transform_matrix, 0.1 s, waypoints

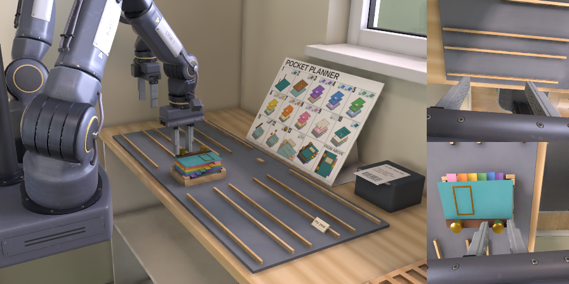R 412 30 87, 0 0 -100, -100 -7 0, 27. L 414 280 160, -1 0 -100, 1 -100 0, 85. Base. Camera -88 -1059 552, 45 82 -35, 88 -48 1
right matrix: 0.070 -0.998 0.003 0.412 -0.998 -0.070 0.000 0.030 0.000 -0.003 -1.000 0.087; gripper: 0.027
left matrix: 1.000 0.007 -0.006 0.414 0.007 -1.000 -0.003 0.280 -0.006 0.003 -1.000 0.160; gripper: 0.085
base: 0.000 0.000 0.000

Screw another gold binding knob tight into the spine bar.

right matrix: 0.709 -0.705 -0.003 0.412 -0.705 -0.709 -0.002 0.030 -0.001 0.004 -1.000 0.087
left matrix: 1.000 0.005 -0.010 0.414 0.005 -1.000 -0.005 0.280 -0.010 0.005 -1.000 0.160
